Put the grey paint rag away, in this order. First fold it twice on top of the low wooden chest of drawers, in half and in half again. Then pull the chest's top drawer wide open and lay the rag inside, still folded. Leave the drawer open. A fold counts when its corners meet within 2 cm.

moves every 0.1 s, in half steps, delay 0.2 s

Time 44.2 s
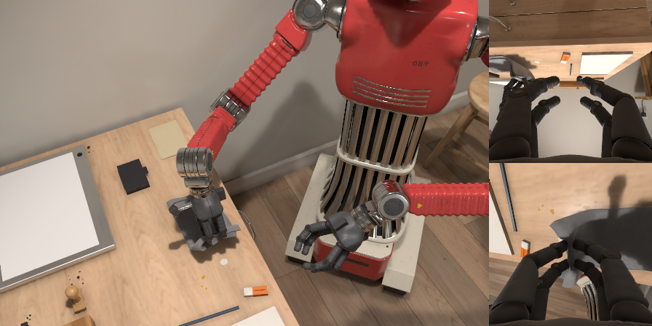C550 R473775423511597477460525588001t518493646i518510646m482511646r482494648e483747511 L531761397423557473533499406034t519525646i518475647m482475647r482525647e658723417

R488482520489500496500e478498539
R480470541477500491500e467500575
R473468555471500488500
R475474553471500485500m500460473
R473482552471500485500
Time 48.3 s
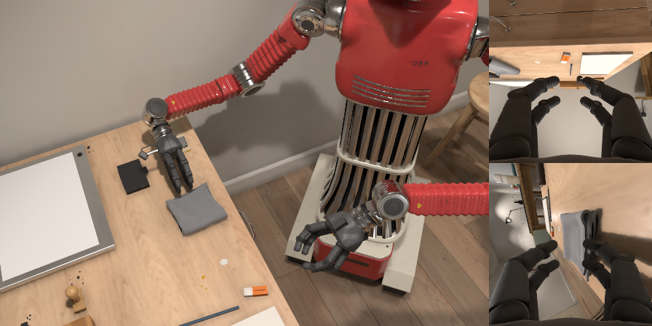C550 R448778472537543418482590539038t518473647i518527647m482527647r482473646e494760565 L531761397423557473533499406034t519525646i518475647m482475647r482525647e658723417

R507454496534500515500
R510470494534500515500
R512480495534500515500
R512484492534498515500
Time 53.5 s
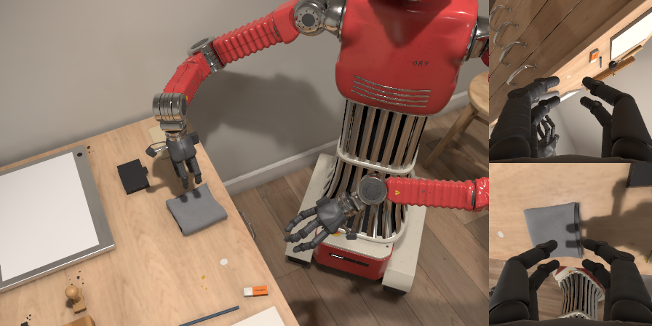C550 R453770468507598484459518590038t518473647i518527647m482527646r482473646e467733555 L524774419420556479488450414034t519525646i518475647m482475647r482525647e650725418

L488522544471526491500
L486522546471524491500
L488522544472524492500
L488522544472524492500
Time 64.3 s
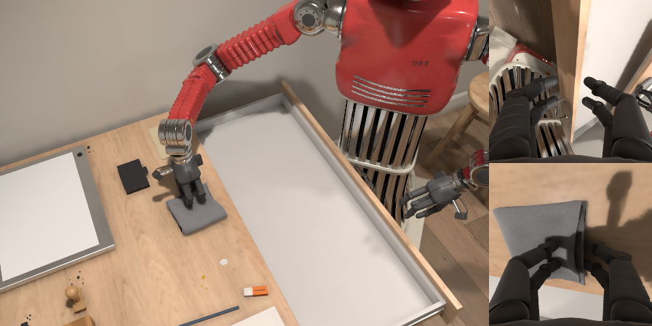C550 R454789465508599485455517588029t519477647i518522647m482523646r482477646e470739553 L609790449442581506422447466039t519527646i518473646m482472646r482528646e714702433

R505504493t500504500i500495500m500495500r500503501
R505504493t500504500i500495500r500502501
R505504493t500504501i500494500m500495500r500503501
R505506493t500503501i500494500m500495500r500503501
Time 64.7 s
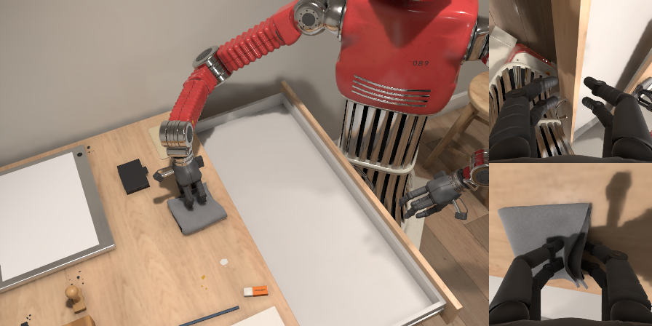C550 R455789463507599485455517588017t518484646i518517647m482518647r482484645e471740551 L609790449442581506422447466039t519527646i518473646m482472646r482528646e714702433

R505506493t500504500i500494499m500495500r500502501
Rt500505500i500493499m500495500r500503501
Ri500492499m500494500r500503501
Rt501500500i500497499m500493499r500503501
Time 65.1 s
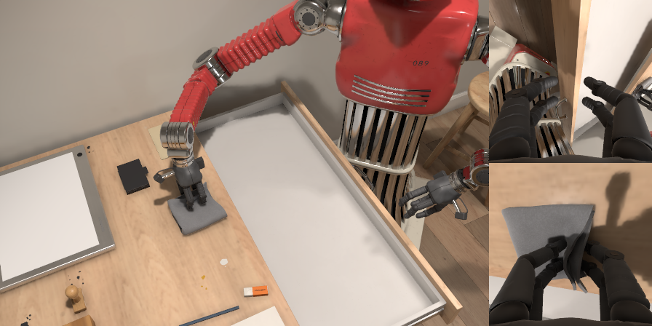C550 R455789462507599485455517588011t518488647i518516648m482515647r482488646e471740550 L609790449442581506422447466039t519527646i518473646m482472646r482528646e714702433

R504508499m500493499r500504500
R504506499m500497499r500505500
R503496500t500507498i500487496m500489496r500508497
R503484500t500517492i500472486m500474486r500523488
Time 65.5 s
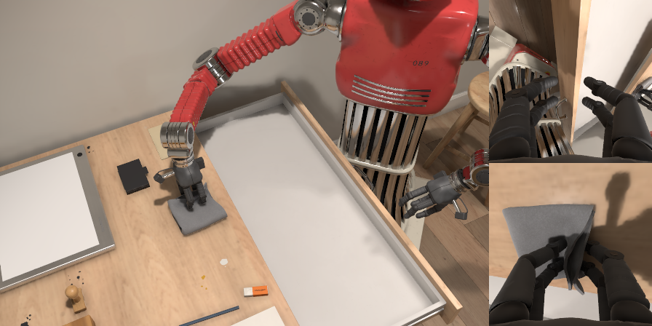C550 R456789462507599485455517588012t519488647i518516648m482514648r482489647e471740550 L609790449442581506422447466039t519527646i518473646m482472646r482528646e714702433

R505470496501500502500t500527485i500460475m500461475r500535477
R507454489t500528483i500459472m500460472r500538473
R510440481504500502500i500460473m500461473r500537474
R513432476507500502500r500537475
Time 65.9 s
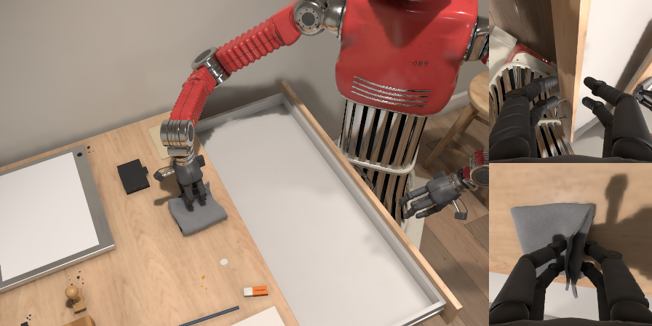C550 R456785461507599486455516588005t518490646i518512646m482510646r482491646e470739549 L609790449442581506422447466039t519527646i518473646m482472646r482528646e714702433

R515428471507500502500e476462457
R516428473505500503500e470448462
R515426474505500503500e472444461
R513432476507500502500e479450460
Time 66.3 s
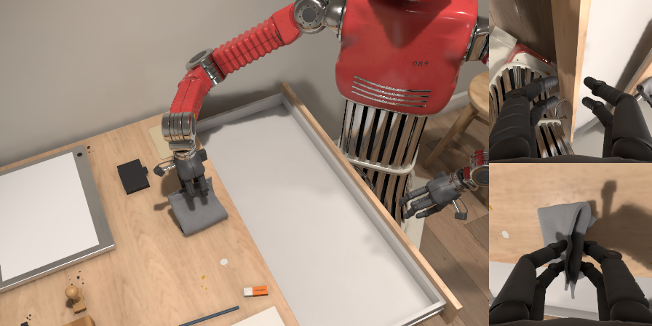C550 R459769455504599490455511589004t518491646i518511646m482510646r482491645e465731540 L609790449442581506422447466039t519527646i518473646m482472646r482528646e714702433

R508456485e489468475
hold
R501496502
hold
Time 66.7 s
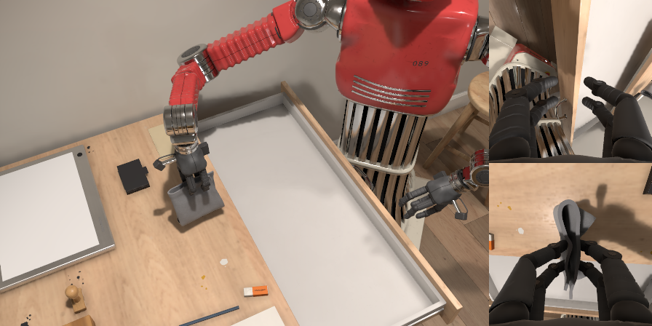C550 R461760452503600494455507589004t518491645i518511646m482510646r482491645e462724534 L609790448442581506422447466039t519527646i518473646m482472646r482528646e714702433

hold
hold
hold
hold
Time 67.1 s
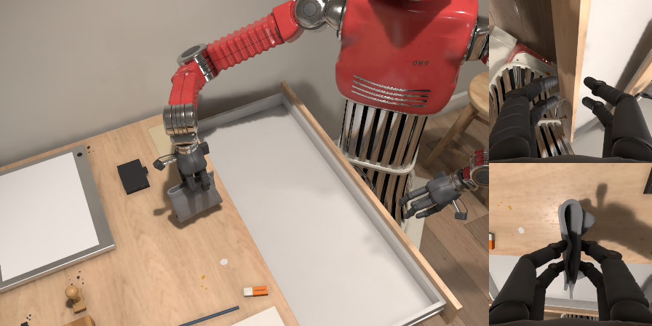C550 R461760452504600493455508589004t518491645i518511646m482510646r482491645e462724534 L609790449442581506422447466039t519527646i518473646m482472646r482528646e714702433

hold
hold
hold
hold
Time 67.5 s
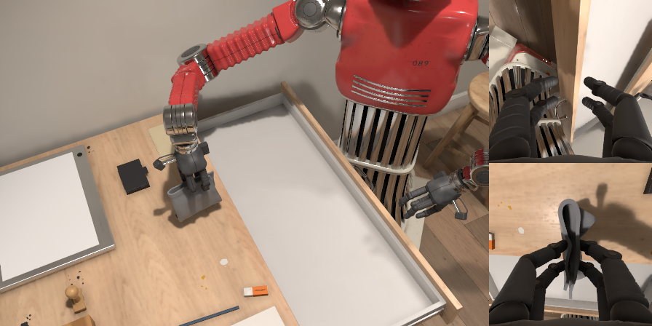C550 R461760452504600493455508589004t518491645i518511646m482510646r482491645e462724534 L609790449442581506422447466039t519527646i518473646m482472646r482528646e714702433

hold
hold
hold
hold
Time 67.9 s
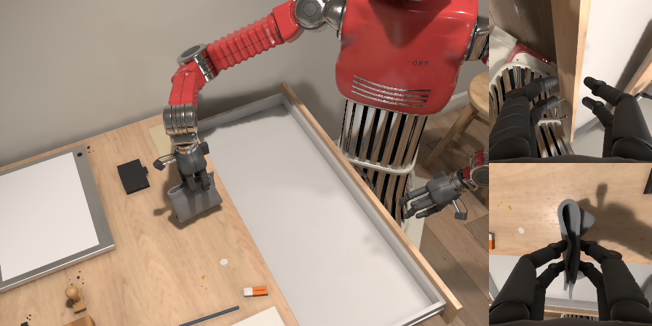C550 R461760452504600493455508589004t518491645i518511646m482510646r482491645e462724534 L609790449442581506422447466039t519527646i518473646m482472646r482528646e714702433

hold
hold
hold
hold
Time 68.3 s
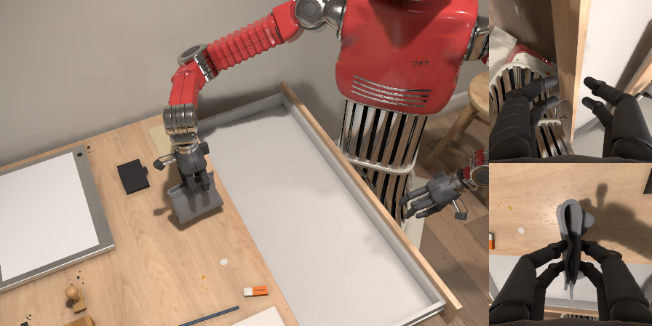C550 R461760452504600493455508589004t518491645i518511646m482510646r482491645e462724534 L609790449442581506422447466039t519527646i518473646m482472646r482528646e714702433

hold
hold
hold
hold
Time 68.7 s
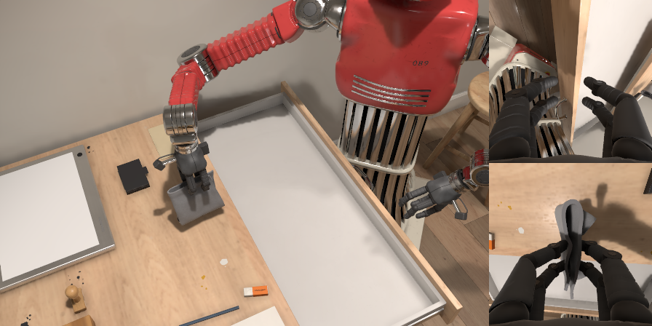C550 R461760452504600493455508589004t518491645i518511646m482510646r482491645e462724534 L609790449442581506422447466039t519527646i518473646m482472646r482528646e714702433

hold
hold
hold
hold
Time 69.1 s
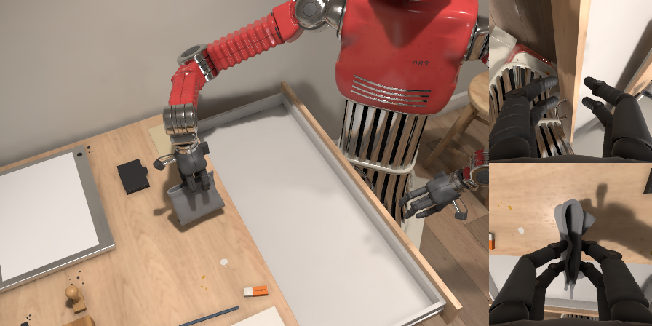C550 R461760452504600493455508589004t518491645i518511646m482510646r482491645e462724534 L609790449442581506422447466039t519527646i518473646m482472646r482528646e714702433

hold
hold
hold
hold
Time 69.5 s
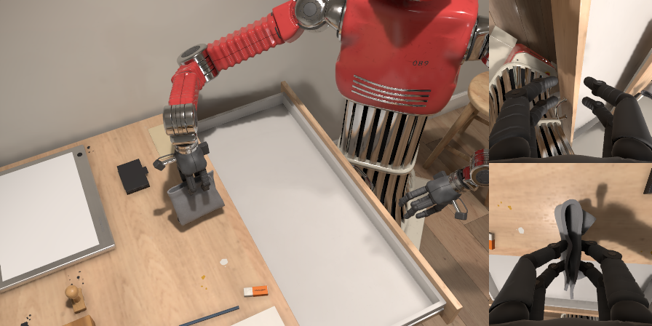C550 R461760452504600493455508589004t518491645i518511646m482510646r482491645e462724534 L609790449442581506422447466039t519527646i518473646m482472646r482528646e714702433

hold
hold
hold
hold
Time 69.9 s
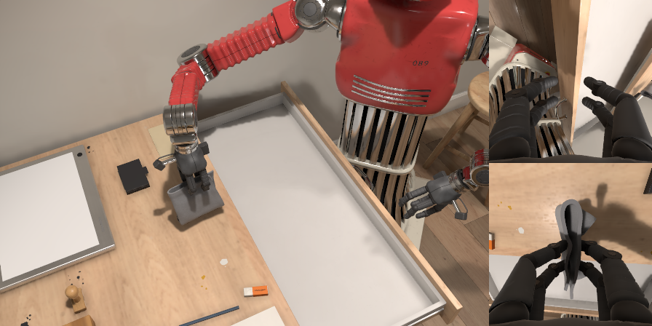C550 R461760452504600493455508589004t518491645i518511646m482510646r482491645e462724534 L609790449442581506422447466039t519527646i518473646m482472646r482528646e714702433

R541498478501500502500e497492479
R581498457e498484454
R601498446503502503500e503484439
R602498447e510486431
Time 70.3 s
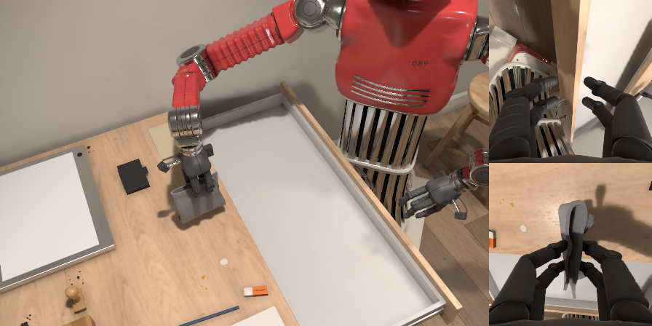C550 R469761447503600494455507589004t518491645i518511646m482510646r482491645e462723530 L609790449442581506422447466039t519527646i518473646m482472646r482528646e714702433

R601498448503504500500e516490426
R598498448e519488423
R599498447503502500500e526492420
R598500448503502500500e531490419
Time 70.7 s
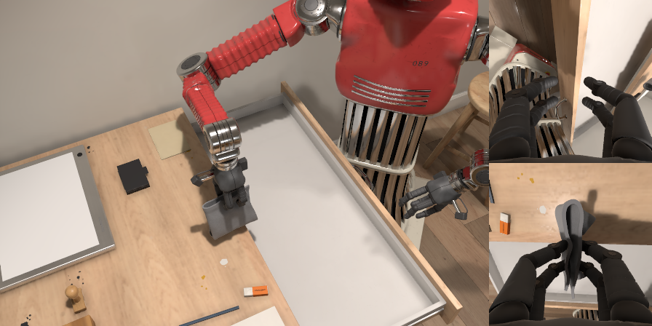C550 R487761438502600496457504590004t518491645i518511646m482510646r482491645e464721519 L609790449442581506422447466039t519527646i518473646m482472646r482528646e714702433

R601500448503502500500e538490415
R599500450501502502500e541484418
R600512457501502502500e547494426
R594530465501502502500e549512437
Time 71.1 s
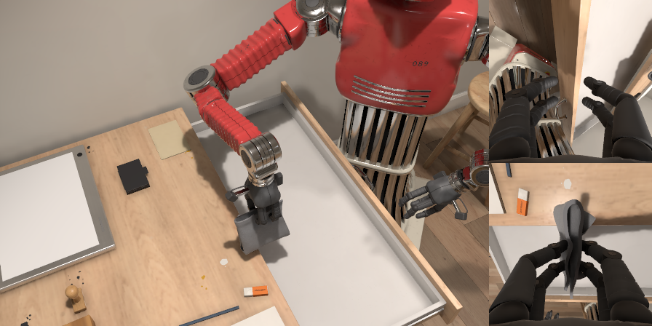C550 R511762425501600498458502591004t518491645i518511646m482510646r482491645e473718497 L609790449442581506422447466039t519527646i518473646m482472646r482528646e714702433

R581554481
R568570497
R553578516
R537580528
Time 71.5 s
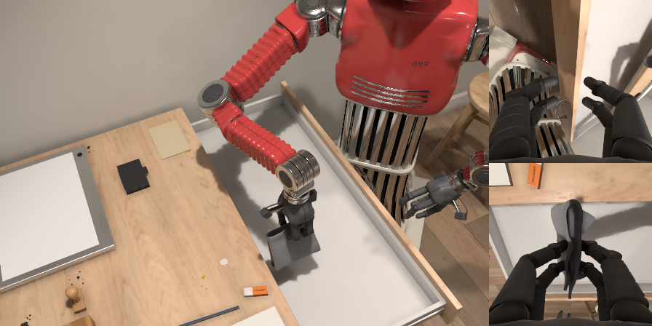C550 R526770420500600500459500591004t518491645i518511646m482510646r482491645e480720489 L609790448442581506422447466039t519527646i518473646m482472646r482528646e714702433

R511568546
R487550561
R473542573
R470540573497500497500
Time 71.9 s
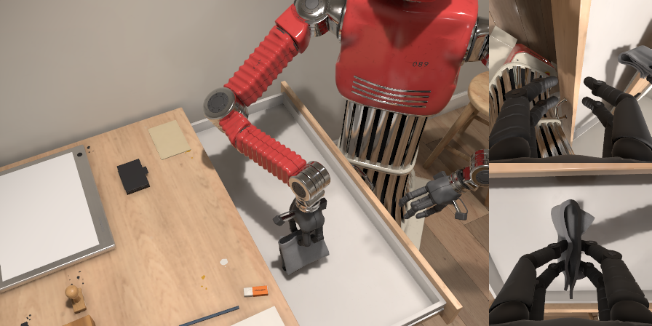C550 R531787429500600499459501591004t518491645i518511646m482510646r482491645e481730494 L609790449442581506422447466039t519527646i518473646m482472646r482528646e714702433

R470542570493502495500
R471544564488502495500e467520591
R472546563488500495500e471516593
R474546562488500495500
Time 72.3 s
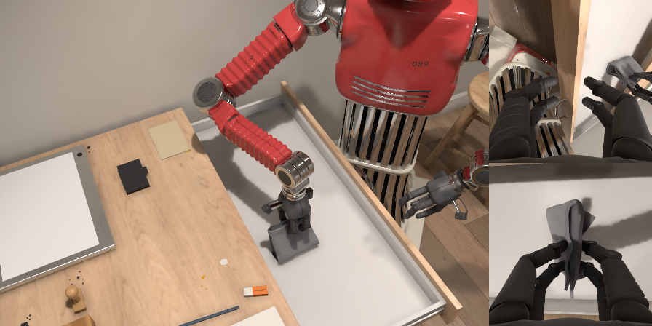C550 R525796443503600494460507591004t518491645i518511646m482510646r482491645e473733511 L609790449442581506422447466039t519527646i518473646m482472646r482528646e714702433

R478538551489500496500
R483534541492500497500
R486530527
R495526515497500497500
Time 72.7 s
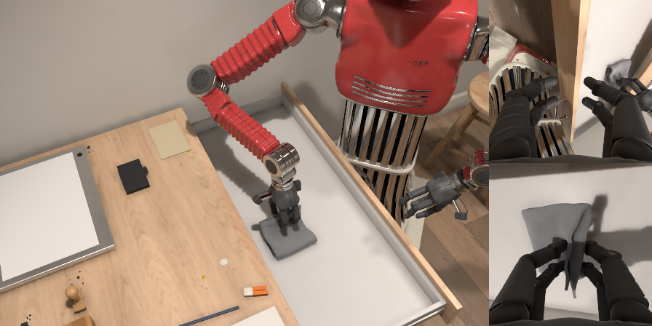C550 R520805454506599486460515590004t518491645i518511646m482510646r482491645e468734527 L609790449442581506422447466039t519527646i518473646m482472646r482528646e714702433

R498524507
R498520504
R498512501
R500504500498500501500
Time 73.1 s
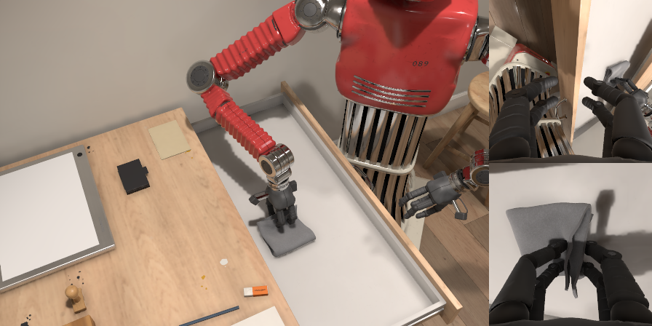C550 R519810456507599485460516590004t518491645i518511646m482510646r482491645e468735530 L609790449442581506422447466039t519527646i518473646m482472646r482528646e714702433

Rm500462474
hold
hold
Rt500526485i500461475m500462475r500536476
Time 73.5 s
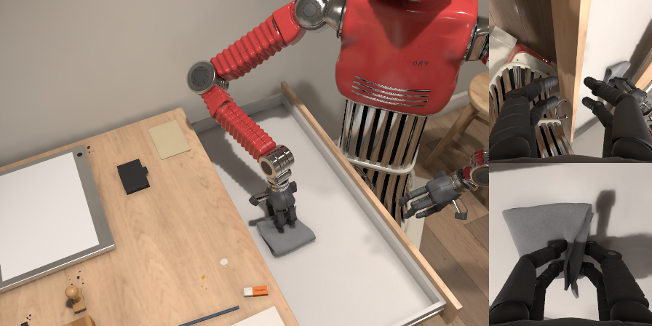C550 R519811456507599485460517590004t518491645i518511646m482510646r482491645e468735530 L609790449442581506422447466039t519527646i518473646m482472646r482528646e714702433

R500500503t500516491i500473484m500474484r500524485
R500502506t500495499i500498497m500499497r500499498
R497502508t500480501i500517500m500518500r500480501
R495502510t500478501i500521500m500522501r500478501
R495502510t501480501i500522501m500522501r500477502
R498502510t501487500i500509500m500509500r500483500
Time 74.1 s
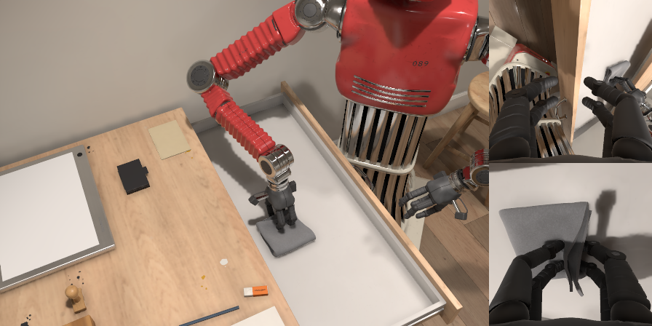C550 R519811457507599485460517590023t518479646i518519646m482519646r482482645e468735531 L609790449442581506422447466039t519527646i518473646m482472646r482528646e714702433

R498502510t501492500i500502500m500502500r500489500
R498500510t500498500i500496500m500496500r500499500
R497500508t500514498i500482496m500482496r500521496
R497500508t500527494i500468489m500468489r500538489
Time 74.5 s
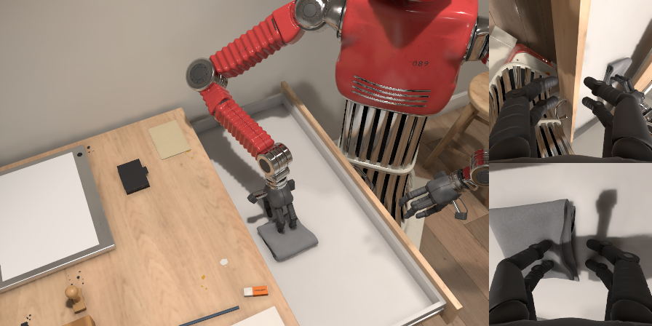C550 R518812459506599485460517590053t519462646i518532646m482531646r482463646e467734533 L609790449442581506422447466039t519527646i518473646m482472646r482528646e714702433

R496500511t500532489i500462482m500462482r500544482
Rt500520494i500477491m500477491r500527490
R498498507t500508499i500494500m500491499r500513498
R498498504t500503502i500501504m500497502r500507501
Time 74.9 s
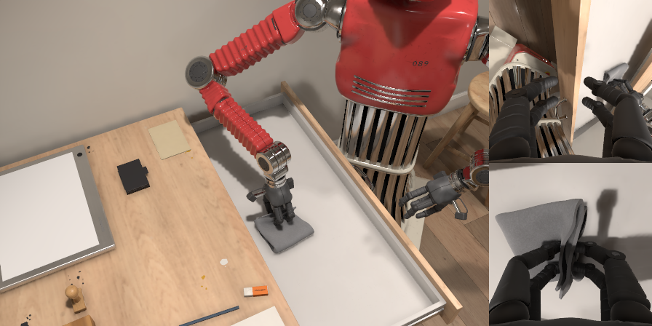C550 R517812461506599485460517590004t519485641i518505638m482509640r482488641e467734534 L609790449442581506422447466039t519527646i518473646m482472646r482528646e714702433

R498496504t500501501i500503503m500499501r500504500
R498484501t500501501i500503503m500499501r500503500
R498466501t500500501i500503502m500500501r500501500
R501446502501500502500i500504502m500501501r500500501
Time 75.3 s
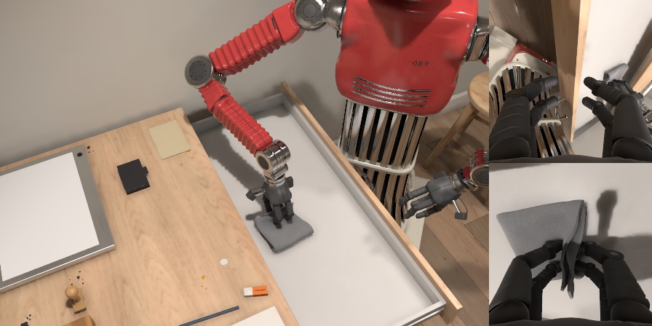C550 R517811461506599485460517590008t519485644i518509643m482512643r482487644e466733535 L609790449442581506422447466039t519527646i518473646m482472646r482528646e714702433

R504430505503500500500t500499501i500503502m500501501
R506414508504500502500i500503502m500501501r500500501
R506400510504500502500m500501501
R506390510505500503500
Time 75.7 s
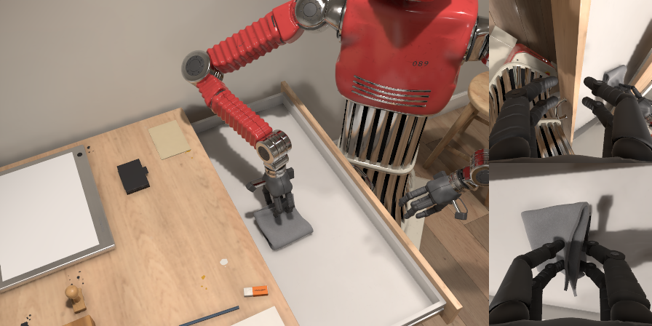C550 R518798462506599486460515590013t519484646i518513645m482514645r482486646e464728534 L609790449442581506422447466039t519527646i518473646m482472646r482528646e714702433

R505396512507500502500e486462480
R504434507i500501500r500499500
hold
Rt500496501i500506501m500506501r500494501
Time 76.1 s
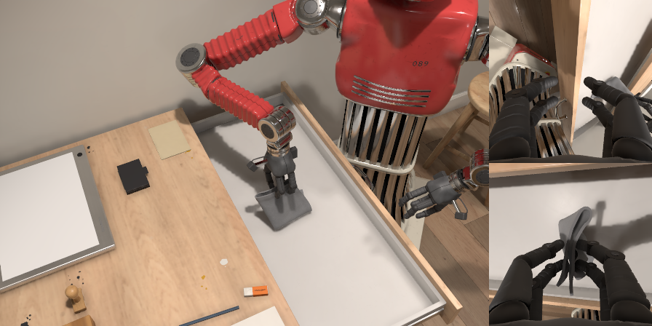C550 R518778464504599489460511591014t519484646i518514646m482515646r482486646e461721532 L609790449442581506422447466039t519527646i518473646m482472646r482528646e714702433

Rt500493501i500509501m500509501r500491501
Rt500490501i500512501m500512501r500489501
Rt500489500i500512500m500512500r500488500
hold
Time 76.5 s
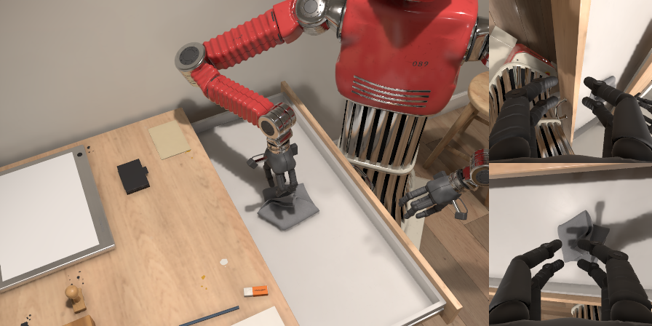C550 R518778464504599490460511591026t519478647i518520647m482521647r482479647e461721531 L609790449442581506422447466039t519527646i518473646m482472646r482528646e714702433

hold
hold
Ri500501500m500501500
R500498500500498500500t500501500i500499500m500499500r500501500
R487516500500488503500t500505500i500496500m500496500r500505500
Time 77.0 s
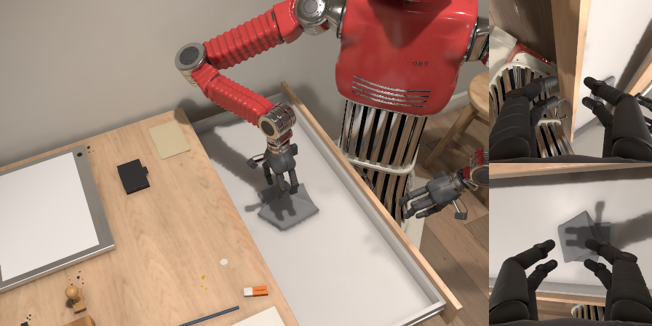C550 R518778464504599490460511591045t519469647i518530647m482530647r482469647e461721531 L609790449442581506422447466039t519527646i518473646m482472646r482528646e714702433

R469538500498474504500t500506499i500491498m500491498r500509498
R459552501497466505500t499500500i500499500m500499500r500501500
R457552502497464505500t500501500i500499500m500499500r500501500
R459554501497464505500m500501501r500499501
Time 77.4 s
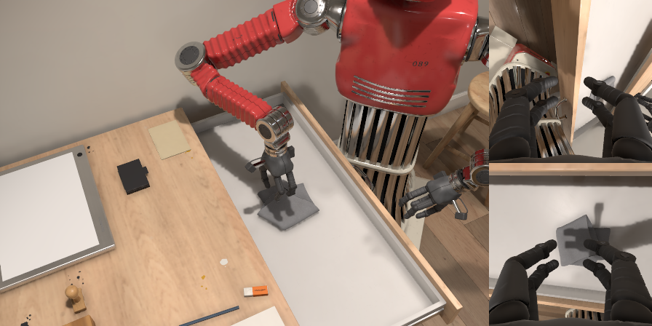C550 R515782464504599490451511587037t519473646i518527646m482527646r482473646e461721533 L609790449442581506422447466039t519527646i518473646m482472646r482528646e714702433

R457554499497464505500
R462554498498468504500
R469554500498474504500
R480554501497484503500
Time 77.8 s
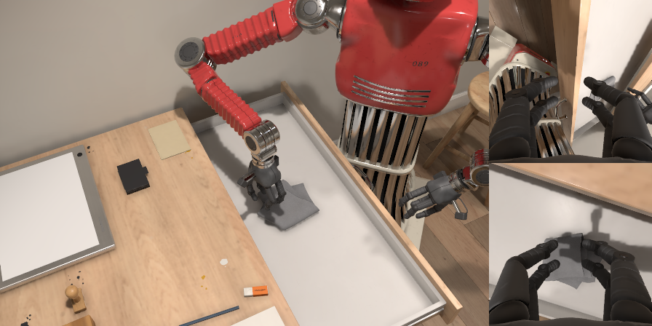C550 R505796464503599489428510569036t519474646i518526646m482526646r482474647e461722538 L609790449442581506422447466039t519527646i518473646m482472646r482528646e714702433

R491554502
R498542501
R501530502
R501524502
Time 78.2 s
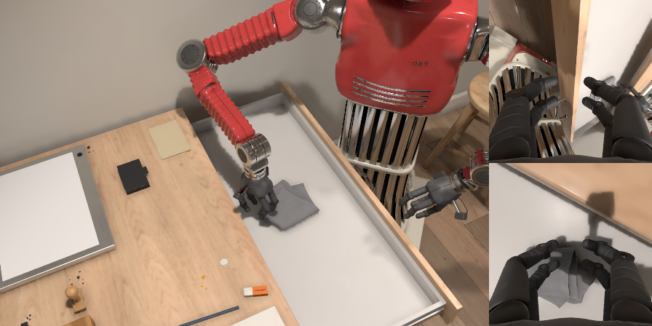C550 R502808464503599488421509561035t519474646i518526646m482526647r482474647e462725539 L609790449442581506422447466039t519527646i518473646m482472646r482528646e714702433

R500520500
R501512502
hold
R501504502
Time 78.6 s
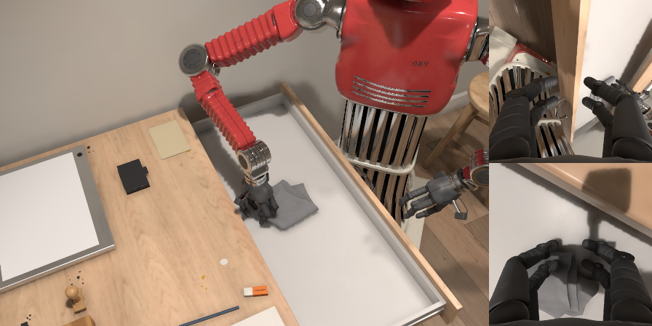C550 R502812464503599488422509561035t519474646i518526646m482526646r482474647e463727538 L609790449442581506422447466039t519527646i518473646m482472646r482528646e714702433

hold
Rr500501500
R503504500t500504500i500496500m500496500r500504500
R506504498r500505500
R507504496t500504500i500496500
R507502496t500504500i500496500m500496500r500504500
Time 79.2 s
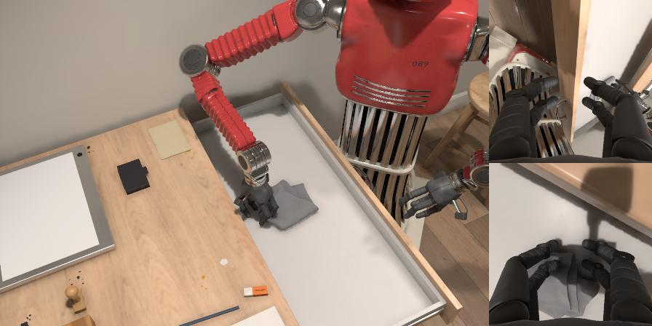C550 R502812464503599488421509561034t519475646i518525646m482526646r482475646e463727538 L609790449442581506422447466039t519527646i518473646m482472646r482528646e714702433

R507502496t500504500i500496500r500504500
R507502496t500504501i500496501m500497501r500503501
R507502496t500504500i500496500m500497501r500503501
R509502495t500505500i500495500m500496500r500502501
